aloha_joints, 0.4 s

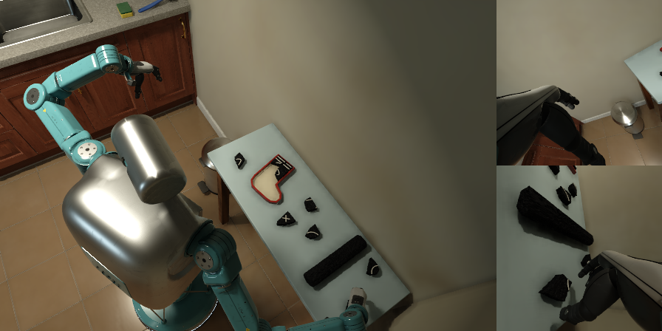R joints -24 44 60 87 73 -65 -70, 283 -702 859, 11 -39 -91, 96 29 0, 45, tips 15 6 124, 15 87 126, 6 44 74. L joints 94 83 -55 124 83 -88 39, 431 368 1130, 0 0 -100, -100 0 0, 96, tips 15 12 123, 21 -106 124, 4 -106 125. Torso joints 285. Base. Camera -112 -418 2055, 45 25 -86, 58 -82 6
[1.649, 1.452, -0.959, 2.160, 1.452, -1.534, 0.686, 1.00, 0.015, 0.012, 0.123, 0.021, -0.106, 0.124, 0.004, -0.106, 0.125, -0.419, 0.759, 1.045, 1.518, 1.277, -1.134, -1.229, 0.46, 0.015, 0.006, 0.124, 0.015, 0.087, 0.126, 0.006, 0.044, 0.074, 0.285, 0.000, 0.000, 0.000]

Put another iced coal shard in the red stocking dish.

[1.649, 1.452, -0.959, 2.160, 1.452, -1.534, 0.686, 1.00, 0.015, 0.012, 0.123, 0.021, -0.106, 0.124, 0.004, -0.106, 0.125, -0.415, 0.753, 1.037, 1.512, 1.275, -1.124, -1.238, 0.47, 0.015, 0.005, 0.124, 0.015, 0.087, 0.126, 0.006, 0.044, 0.074, 0.285, 0.000, 0.000, 0.000]
